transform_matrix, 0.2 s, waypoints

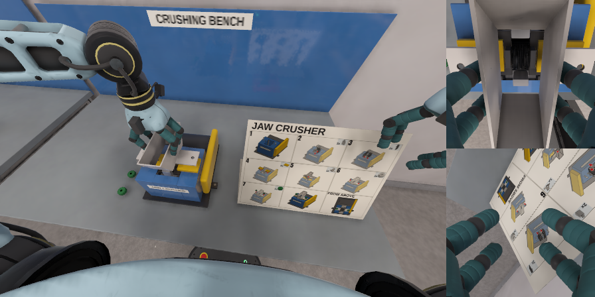R 331 -332 314, 0 -1 -100, 87 49 0, 36, tips 19 -26 131, 19 26 131, -19 26 131, -19 -26 131. L 362 190 235, 0 0 -100, -4 -100 0, 52, tips 19 34 130, 19 -34 131, -19 -34 131, -19 34 131. Camera 127 6 545, 60 5 -80, 9 -100 0
right matrix: -0.495 0.869 0.000 0.331 0.869 0.495 -0.008 -0.332 -0.007 -0.004 -1.000 0.314; gripper: 0.036; thumb: 0.019 -0.026 0.131; index: 0.019 0.026 0.131; middle: -0.019 0.026 0.131; ring: -0.019 -0.026 0.131
left matrix: 0.999 -0.043 -0.001 0.362 -0.043 -0.999 -0.001 0.190 -0.001 0.001 -1.000 0.235; gripper: 0.052; thumb: 0.019 0.034 0.130; index: 0.019 -0.034 0.131; middle: -0.019 -0.034 0.131; ring: -0.019 0.034 0.131

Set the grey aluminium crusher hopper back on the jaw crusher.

right gripper: 0.037; thumb: 0.019 -0.026 0.132
left matrix: 0.999 -0.043 0.000 0.361 -0.043 -0.999 -0.001 0.189 0.000 0.001 -1.000 0.230; gripper: 0.037; thumb: 0.019 0.015 0.126; index: 0.019 -0.002 0.121; middle: -0.019 -0.002 0.121; ring: -0.019 0.002 0.121
